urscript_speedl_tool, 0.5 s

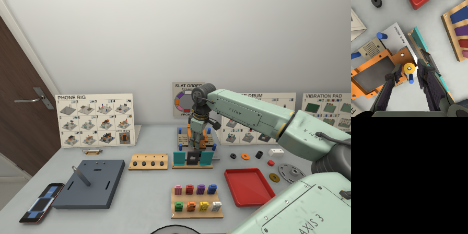R 103 437 403, 0 100 0, -51 0 -86, 37. Base. Head 0 36. Camera 558, 0 59 81, 100 0 0

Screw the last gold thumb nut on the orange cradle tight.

speedl(in_tool([-0.001, 0.000, 0.001, 0.00, 0.00, -1.70]), a=5)
rq_move(176)
set_base([0.000, 0.000, 0.000])
set_head([0.00, 0.00])
